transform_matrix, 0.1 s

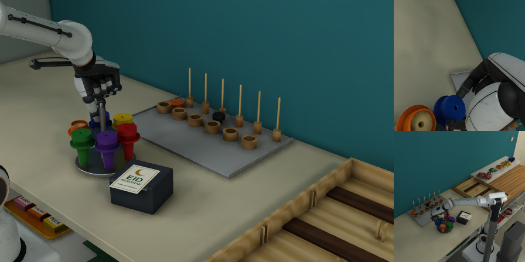R 524 177 124, 12 -11 -99, 77 64 2, 27, tips 19 33 176, 22 99 177, 9 64 89, -14 61 79, -31 60 72. Base. Camera -351 -1011 779, 66 61 -44, 68 -73 0
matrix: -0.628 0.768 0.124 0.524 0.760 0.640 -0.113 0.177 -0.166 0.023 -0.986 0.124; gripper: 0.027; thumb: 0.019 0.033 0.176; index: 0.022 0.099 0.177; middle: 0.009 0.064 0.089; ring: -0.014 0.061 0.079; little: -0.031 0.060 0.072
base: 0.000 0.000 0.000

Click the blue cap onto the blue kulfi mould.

matrix: -0.628 0.769 0.118 0.523 0.761 0.639 -0.114 0.177 -0.163 0.019 -0.986 0.128; gripper: 0.013; thumb: 0.023 0.058 0.170; index: 0.024 0.078 0.172; ring: -0.014 0.061 0.080
